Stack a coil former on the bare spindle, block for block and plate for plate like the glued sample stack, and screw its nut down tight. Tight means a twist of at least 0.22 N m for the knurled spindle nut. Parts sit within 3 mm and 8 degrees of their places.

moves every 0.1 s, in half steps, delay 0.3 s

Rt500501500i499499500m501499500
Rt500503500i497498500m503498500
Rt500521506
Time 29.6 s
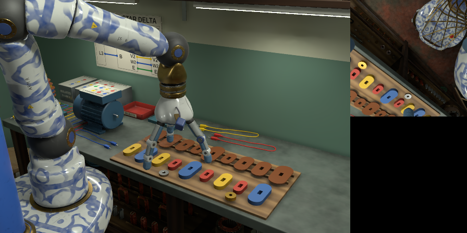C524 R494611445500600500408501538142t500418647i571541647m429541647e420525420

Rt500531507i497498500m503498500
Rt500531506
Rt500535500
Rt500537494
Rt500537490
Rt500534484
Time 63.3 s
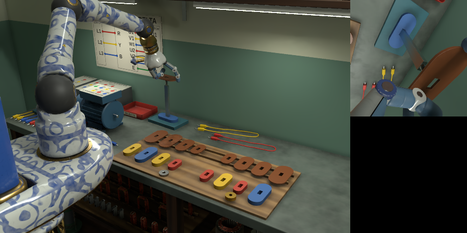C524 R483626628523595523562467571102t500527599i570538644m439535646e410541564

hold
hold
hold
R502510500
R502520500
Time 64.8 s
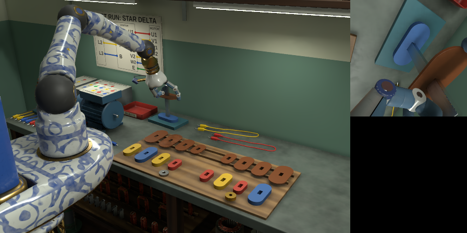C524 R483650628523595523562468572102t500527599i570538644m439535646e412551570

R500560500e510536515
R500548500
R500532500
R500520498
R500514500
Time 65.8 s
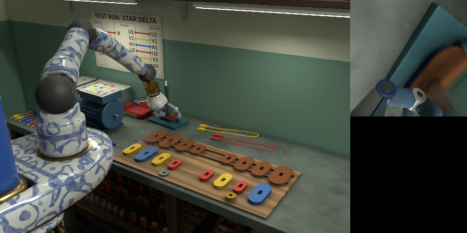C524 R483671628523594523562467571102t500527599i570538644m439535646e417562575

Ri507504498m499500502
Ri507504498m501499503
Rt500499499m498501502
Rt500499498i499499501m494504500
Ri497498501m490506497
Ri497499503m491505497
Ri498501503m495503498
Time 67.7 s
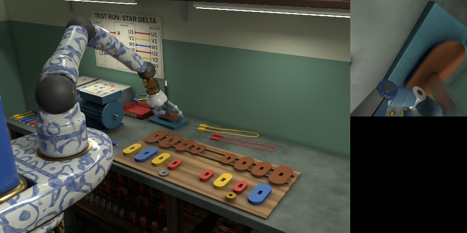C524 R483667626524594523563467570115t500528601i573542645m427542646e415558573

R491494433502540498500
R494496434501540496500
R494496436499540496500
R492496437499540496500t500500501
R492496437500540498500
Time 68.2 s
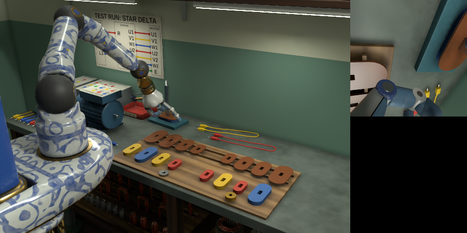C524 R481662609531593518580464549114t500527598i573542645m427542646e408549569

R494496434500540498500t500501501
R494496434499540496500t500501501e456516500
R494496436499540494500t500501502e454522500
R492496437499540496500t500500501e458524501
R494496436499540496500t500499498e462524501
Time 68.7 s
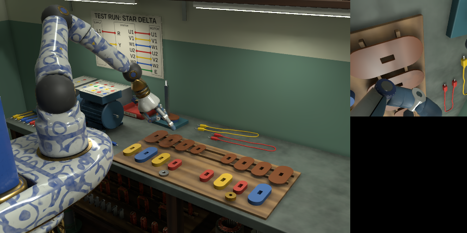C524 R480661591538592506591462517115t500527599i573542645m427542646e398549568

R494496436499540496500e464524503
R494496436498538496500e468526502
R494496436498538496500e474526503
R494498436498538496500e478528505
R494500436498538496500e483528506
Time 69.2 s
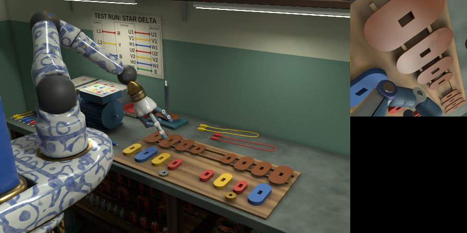C524 R478659574541591493589458483115t500527599i573542645m427542646e388554567

R494506436498536496500e493526507
R494510436498532498500t500500501e499520508
R495522446498522498500
R497530462498510498500t500501501
R497528480500504500500t500501501
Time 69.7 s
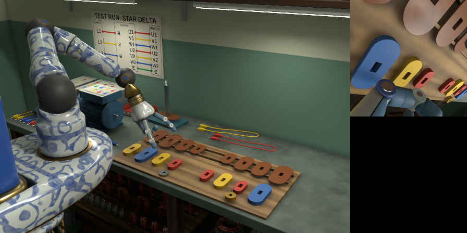C524 R476660555538589476575455452114t500527598i573542645m427542646e383560569

R499522494t500501502
R500512498t500500501
Rt500499498
R500500500
hold
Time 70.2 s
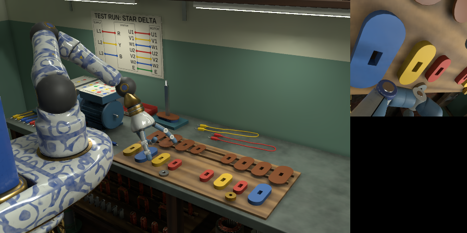C524 R475666548537589473571455446115t500528600i573542645m427542646e386563571

Ri495497501m505498501
hold
Ri495497501m504498500
Ri494497500m504497500
Rt500500501i494497500m505497500
Ri494497500m506496500
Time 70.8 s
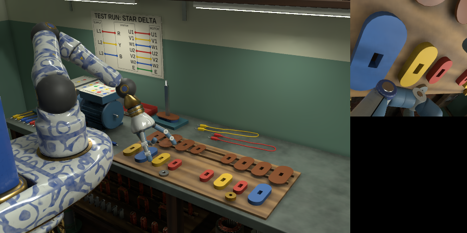C524 R475666548537589473571455447107t500527598i568539646m432539647e386563571

Rt500501501i495497500m506496500
Rt500501502i496498500m505497500
hold
hold
Rt500499498
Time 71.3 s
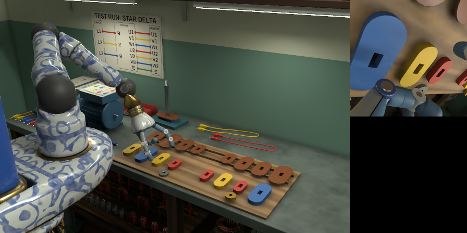C524 R475666548537589473571455447094t500528600i559534646m440534647e386563571

Rt500499497
hold
R500500500
R500508502
R502516502498502500500
R502526502t500500501
R500530500
R500526500t500500501
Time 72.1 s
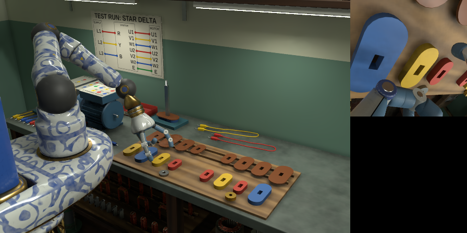C524 R476668548536589472571454446092t500527598i558534646m442533647e387565571

R500518500t500500501
Rt500501502
hold
hold
Rt500499498
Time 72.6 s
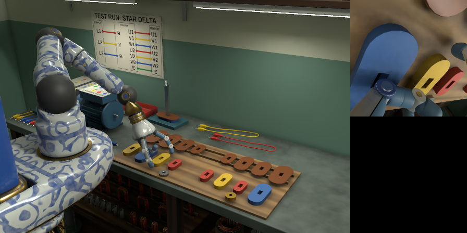C524 R476674548536589472571454446093t500527600i558534646m442533647e389568573

Ri492495500m508496500
R500500500t500499498i484491501m516491501
Ri485491501
Ri489493500m511494500
Ri485492499m515493499
Ri484493499m515494499
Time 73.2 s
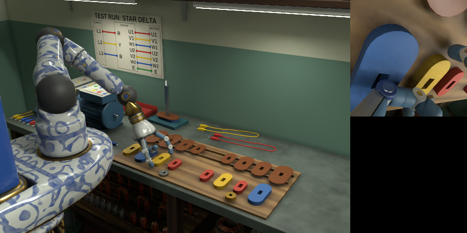C524 R476674548536589472571454446078t500527598i549528647m451528647e389568573

R500500500500500502500t500500501
Ri485495499m514496499
Rt500501502m514497499
hold
hold
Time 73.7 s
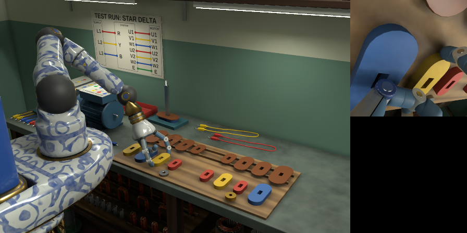C524 R476673548536589472571455446074t500527599i548525647m452524647e389568573

R500492500
R500480500e489494495
R501460504500498500500
R501444510500494500500
R503432524500482500500
R503430536498472498500
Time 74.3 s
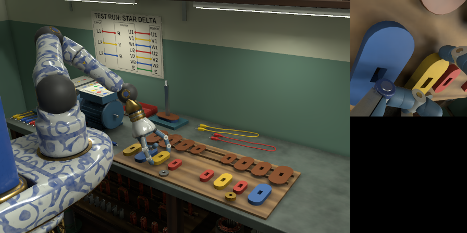C524 R476671548536589472571455446074t500528600i548523647m452524647e388567573

R504436546498466498500
R504444550498464498500e478464472
R507452554500464498500e485466476
R507454556500462498500e491466477
R507458558500462498500
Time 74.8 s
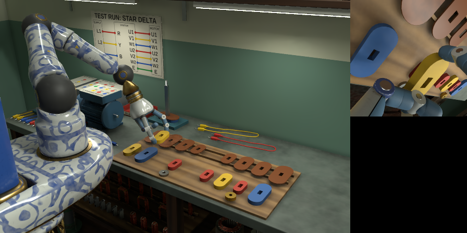C524 R476653557542589480581454463074t500528600i548523647m452524647e382555566

R508460562500462498500
R506464562500462498500
R506466562500462498500
R508466562502464498500
R508468563502464500500
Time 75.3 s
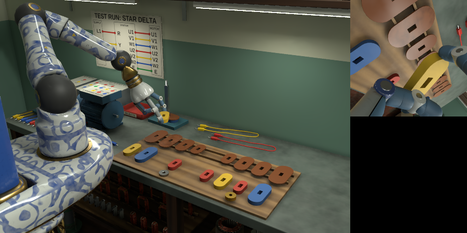C524 R478641575547588497588453496074t500528600i548523647m452524647e381544559

R506470566502462498500
R508470565502462498500
R508472565502462500500
R508472565502462500500e537476491
R509472567502464498500e537482493
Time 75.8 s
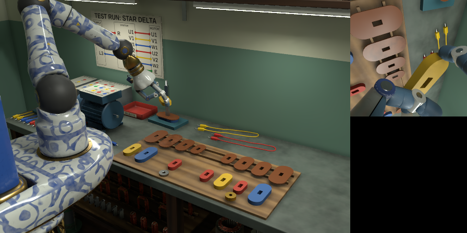C524 R480633591547587512584451523074t500528600i548523647m452524647e386536555

R507474568502464498500e543480493
R508476565502462500500e548482494
R508476565502464500500
R509476569502468500500
R509476569502474500500
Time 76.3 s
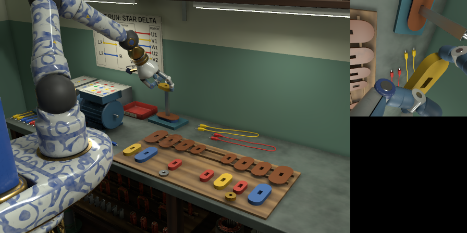C524 R482626611540587529569450552074t500528600i548523647m452524647e398530553

R508480562502484500500
R504484550502492500500
R503488536
R503492522
R501496510
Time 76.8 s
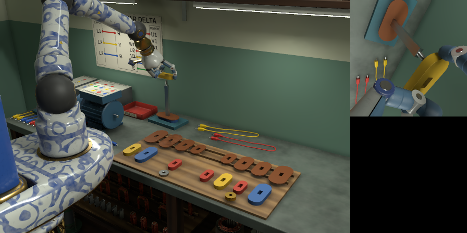C524 R484620627534587536558450564074t500528600i548523647m452524647e405532556

hold
hold
hold
R500504498502500502500
R497510494502500504500
R497516494
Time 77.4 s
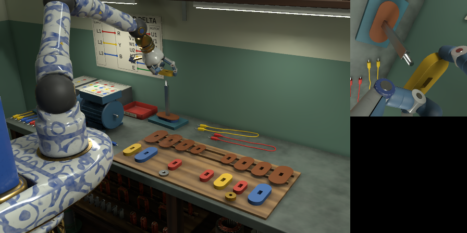C524 R484619631534586537557450565074t500528600i548523647m452524647e406534558

R498520498
R500520500
R502516500
R500514500
R498512500
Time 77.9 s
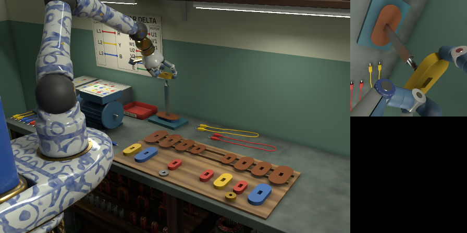C524 R483623630533587538558450564074t500528600i548523647m452524647e407534558

R500508500
hold
hold
R500498498
R500500498
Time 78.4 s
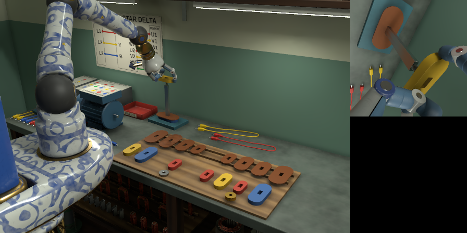C524 R484626630533587538558450564074t500528600i548523647m452524647e408535559

R500508500
R500518500
R500524500
R500530500
R500540500e506518513
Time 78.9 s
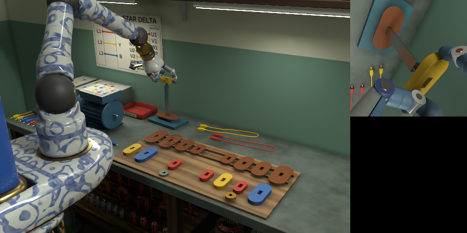C524 R484627630533586538558450564074t500528600i548523647m452524647e408535559

R500550500
R500560498
R500568498
R500572500
R500572500
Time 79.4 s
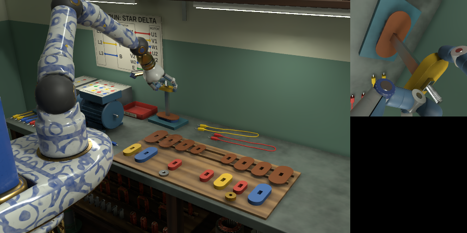C524 R484640630533587538558450564074t500528600i547523647m452524647e411540563

R500570500
R500568500
R500556498
R500542500
R500528500
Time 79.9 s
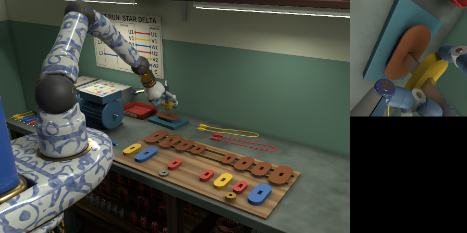C524 R484657630533587538558450564074t500528600i548523647m452524647e419545566

R500518500
R500510500
R500508500
hold
hold
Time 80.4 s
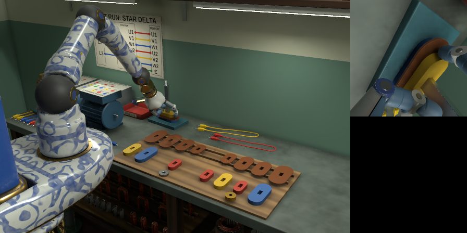C524 R484667630533586538558450564074t500528600i548523647m452524647e427550568

Rt500500502
hold
Ri510506500m490506500
Ri514508499m486508499
Ri518511497m482510497
Ri512508498m488508498
Ri506506500m494505500
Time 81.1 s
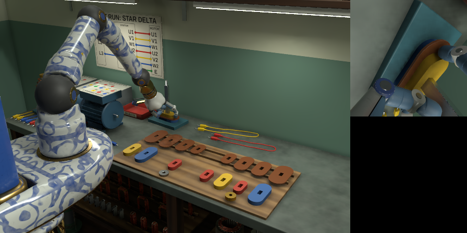C524 R483667630533586538558450564078t500528602i550525647m449526647e428550568

Ri500504501m500503501
Rt500500497
Rt500499496m502500501
hold
hold
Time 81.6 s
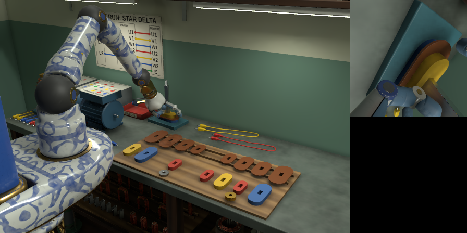C524 R484667630533586538558450564102t500528602i564536646m435536646e428550568

Rm501500500
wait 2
R500490500t500500501
R498478496e468494504
R488468485t500501501e467478494
R480464470498504500500t500501502e479460480
R493470442498512500500t500501502e506450467
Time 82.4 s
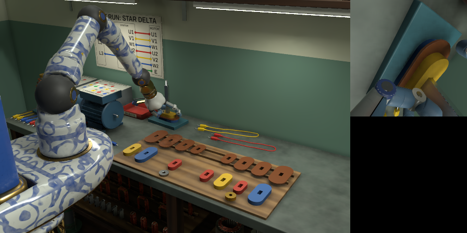C524 R484666630532587538558450564100t500527599i564536646m437536647e426549568

R514480422498518500500
R538490415498526502500t500499498
R554496415497534504500t500499497
R560500418497536504500
R563498422496536502500
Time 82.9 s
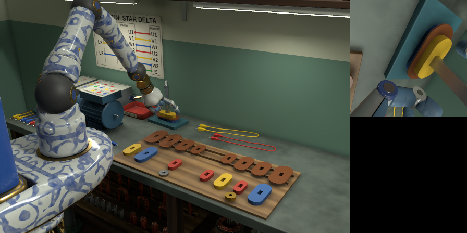C524 R482659619535587535563450560100t500528601i564536646m437536647e427539561

R569500421496538502500e473528526
R567500423496538502500e481532527
R565498425498538502500e495532523
R567498423498538502500t500500501
R567500423498538502500
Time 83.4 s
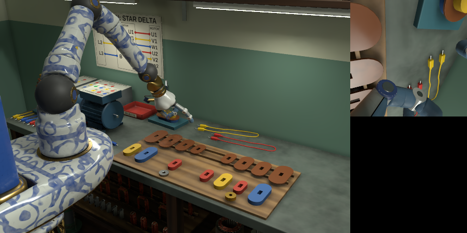C524 R499658597541589521580454538100t500527598i564536646m437536647e425540562

R567498425498538502500t500500501
R567498423499538504500t500501501
R567498425499536504500t500501502
R567498425499536504500t500500501e541542509
R567498423500538502500t500499498e545544506
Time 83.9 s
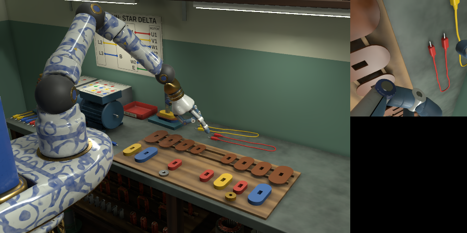C524 R517658577543590505590457508100t500527599i564536646m437536647e428548566

R567498423500538502500e552540499
R567498425500536502500e560536492
R567498425501536504500e563540488
R567498425502536504500e566544484
R567500423502534502500e569540475
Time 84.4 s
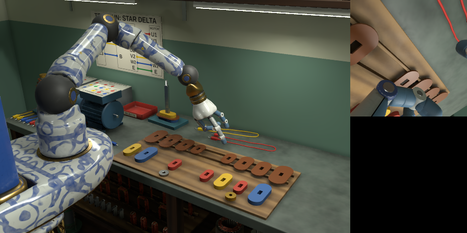C524 R536657554538592489588461474100t500527598i564536646m437536647e444560567

R567504423500532502500
R562510430500524502500t500500501
R551516443502514500500
R535524459502508498500t500501501
R521530475t500501501
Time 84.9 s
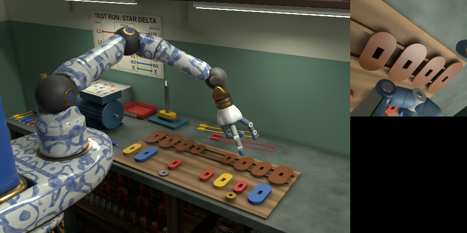C524 R554658533530593479577464447100t500527598i564536646m437536647e462571560

R511528489t500501502
R503522496t500500501
R500510500500500500500t500499498
hold
hold
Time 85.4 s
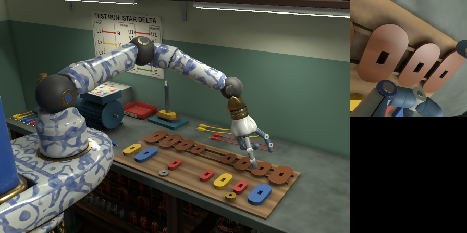C524 R561665526529593479574464443100t500528601i564536646m437536647e469576556

hold
R500508498
R500518498
R500526498498500500500
R498532498t500500501
R498528498e502522502
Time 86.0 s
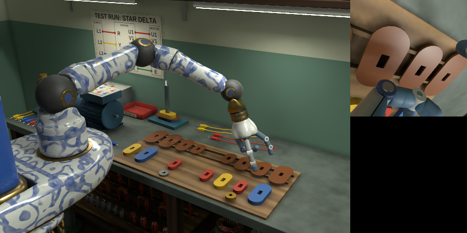C524 R561667525529593478574464443100t500527598i564536646m437536647e470577555

R500518500t500501501
R500508500t500501501
Rt500501502
Rt500500501
R500500500t500499498
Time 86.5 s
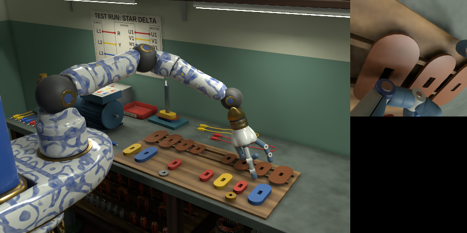C524 R561673525528593478574464443100t500527599i564536646m437536647e470581556

Ri492496500m508496500
Ri488493502m511494502
Ri488493501m511494501
Ri490494500m510494500
Ri488495500m510494500
Ri485495500m511495500
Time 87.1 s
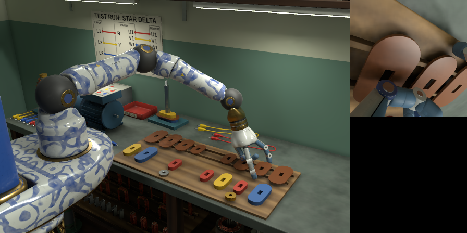C524 R561673525529593478574464443088t500527598i556532647m444532647e470581556

Rt500500501i481495500
Ri481496500
Rt500501501m512498500
Rt500501502i483497500
hold
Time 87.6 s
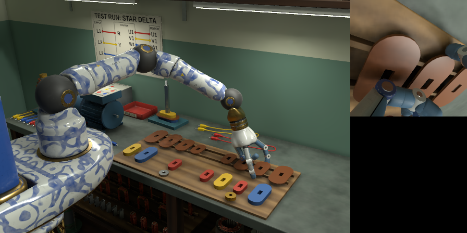C524 R561673525529593478574464443084t500527599i553528647m444528647e470581556

hold
R500490500
R498478502
R491464511500498500500
R481454525500496500500
R467448542500490500500
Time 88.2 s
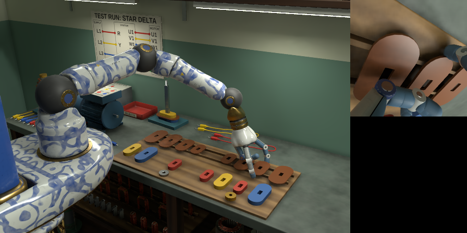C524 R561671525529593478574464443085t500528601i552528647m443528646e470580556

R455446560500482500500e442454536
R448448569498474500500
R445452572498468500500
R445452573498464500500
R445454572500464500500
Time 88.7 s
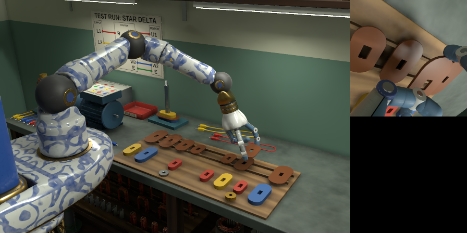C524 R553659536532593481579463451085t500528601i551528647m443528646e461571561

R447454573500464500500
R445452573500464500500e436450502
R445454573500464500500e437456500
R445454573500462500500
R446456571500462500500
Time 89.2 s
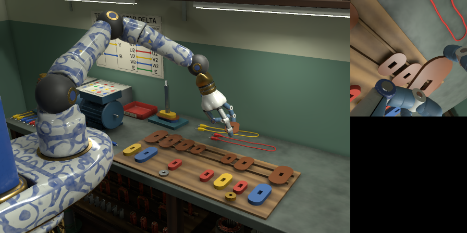C524 R538647556537592492590462480085t500528601i551528647m443528646e443554565

R445456573500464500500
R445458573500464500500
R445460575500462500500e454470488
R445464575500464500500
R443464578500464500500
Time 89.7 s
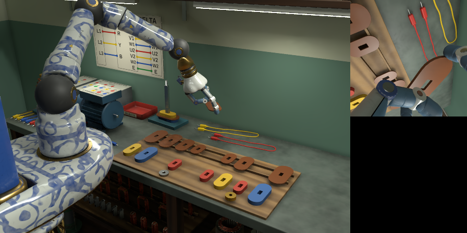C524 R523635576539592505591461511085t500528601i551528647m443528646e428542563

R443466576500462500500
R443468576502462500500
R444472580502464500500
R444476580502464500500e477492493
R444478580502464498500
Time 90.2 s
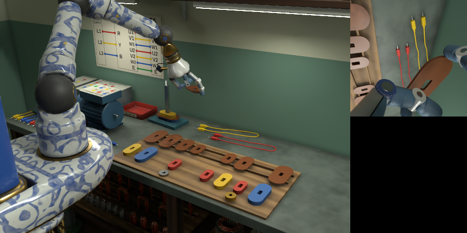C524 R507624598535592519580460545085t500528601i551528647m443528646e416533558

R442482580502468500500
R445486573502476500500
R454492564500484500500
R460494553500490500500
R469496544
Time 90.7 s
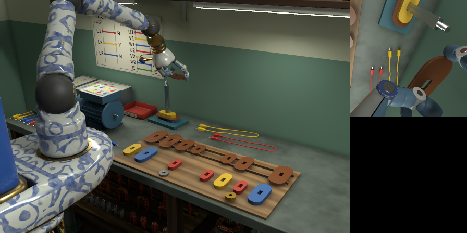C524 R492619618529591529565459564085t500528601i551528647m443528646e411532557

R479498529
R488500518
R493498509
hold
hold
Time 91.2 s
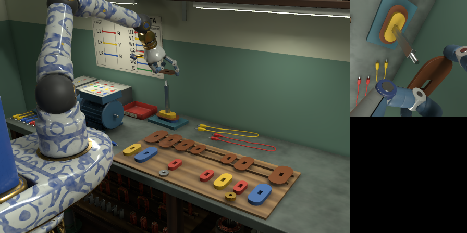C524 R484618630527591530561459568085t500528601i551528647m443528646e408536560

hold
R500504500500502502500e497508504
R498510502
R496520502500502502500
R498524500
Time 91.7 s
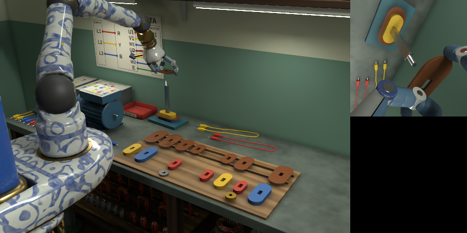C524 R483618630527591530561459568085t500528601i551528647m443528646e407536560

R500524498
R500522500
R500520500
R500518500
R502516498
